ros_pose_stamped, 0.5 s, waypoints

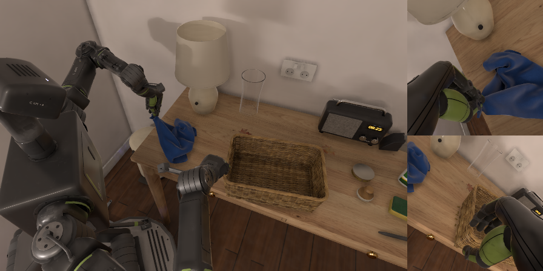R 427 -101 193, 11 11 -99, 69 70 16, 34, tips 15 22 124, 21 71 125, 4 71 125, -13 72 121, -28 74 109. L 337 281 185, -15 -15 -98, -70 -69 21, 0, tips 14 -42 123, 21 -45 124, 2 -49 126, -13 -47 121, -28 -49 109. Camera 263 -506 863, 23 64 -73, 93 -36 -3
right_pose: {position: {x: 0.4271, y: -0.1006, z: 0.1925}, orientation: {x: 0.377, y: 0.923, z: 0.074, w: 0.032}}
right_gripper: {position: 0.0340}
right_thumb: {thumb_x: 0.0147, thumb_y: 0.0223, thumb_z: 0.1241}
right_index: {index_x: 0.0212, index_y: 0.0712, index_z: 0.1253}
right_middle: {middle_x: 0.0039, middle_y: 0.0713, middle_z: 0.1252}
right_ring: {ring_x: -0.0127, ring_y: 0.0721, ring_z: 0.1215}
right_little: {little_x: -0.0277, little_y: 0.0736, little_z: 0.1094}
left_pose: {position: {x: 0.3368, y: 0.2806, z: 0.1849}, orientation: {x: 0.917, y: -0.384, z: -0.041, w: 0.100}}
left_gripper: {position: 0.0000}
left_thumb: {thumb_x: 0.0141, thumb_y: -0.0415, thumb_z: 0.1229}
left_index: {index_x: 0.0214, index_y: -0.0454, index_z: 0.1240}
left_middle: {middle_x: 0.0024, middle_y: -0.0493, middle_z: 0.1259}
left_ring: {ring_x: -0.0129, ring_y: -0.0471, ring_z: 0.1211}
left_little: {little_x: -0.0278, little_y: -0.0490, little_z: 0.1095}

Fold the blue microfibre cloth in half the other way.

right_gripper: {position: 0.0342}
right_thumb: {thumb_x: 0.0148, thumb_y: 0.0221, thumb_z: 0.1241}
right_index: {index_x: 0.0212, index_y: 0.0708, index_z: 0.1253}
right_middle: {middle_x: 0.0039, middle_y: 0.0719, middle_z: 0.1252}
right_ring: {ring_x: -0.0127, ring_y: 0.0721, ring_z: 0.1214}
right_little: {little_x: -0.0276, little_y: 0.0737, little_z: 0.1094}
left_pose: {position: {x: 0.3373, y: 0.2812, z: 0.1895}, orientation: {x: 0.917, y: -0.384, z: -0.041, w: 0.100}}
left_thumb: {thumb_x: 0.0209, thumb_y: -0.0770, thumb_z: 0.1016}
left_index: {index_x: 0.0176, index_y: -0.0250, index_z: 0.1126}
left_middle: {middle_x: 0.0055, middle_y: -0.0356, middle_z: 0.1185}
left_ring: {ring_x: -0.0129, ring_y: -0.0474, ring_z: 0.1211}
left_little: {little_x: -0.0276, little_y: -0.0498, little_z: 0.1095}
